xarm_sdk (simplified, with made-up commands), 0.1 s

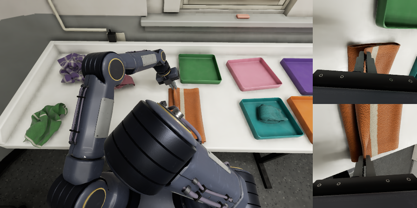R 293 -82 45, -2 -46 -89, -4 -89 46, 4. L 585 -99 43, -2 -45 -89, -4 -89 45, 4. Base. Head 0 56. Camera 44 1 681, 56 0 -83, 0 -100 0
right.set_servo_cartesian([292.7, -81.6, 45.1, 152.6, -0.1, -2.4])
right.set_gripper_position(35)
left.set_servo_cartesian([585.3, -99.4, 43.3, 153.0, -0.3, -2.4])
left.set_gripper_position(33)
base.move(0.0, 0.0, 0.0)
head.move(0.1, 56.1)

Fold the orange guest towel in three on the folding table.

right.set_servo_cartesian([293.7, -77.3, 36.9, 146.6, 0.2, -2.4])
right.set_gripper_position(23)
left.set_servo_cartesian([586.3, -94.0, 35.9, 146.5, 0.0, -2.4])
left.set_gripper_position(19)
base.move(0.0, 0.1, 0.0)
head.move(0.0, 56.1)
